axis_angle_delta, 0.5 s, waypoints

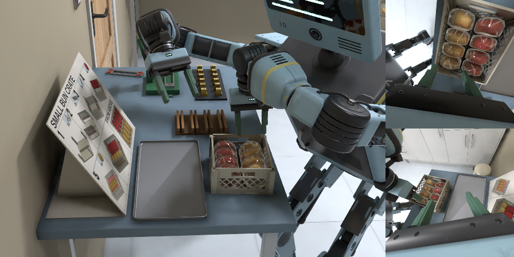R 486 -215 217, 15 73 -67, 98 -20 0, 75. L 336 -90 110, -6 6 -100, 76 -64 -8, 58. Base. Camera 1172 625 756, -57 -65 -51, -76 65 1

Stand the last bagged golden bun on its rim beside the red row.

right position: 0.0 0.0 0.0; rotation: -0.63 0.51 -0.58 0.6
left position: -0.9 2.8 9.3; rotation: 1.00 0.04 -0.09 0.1
base: 0.0 0.0 0.0
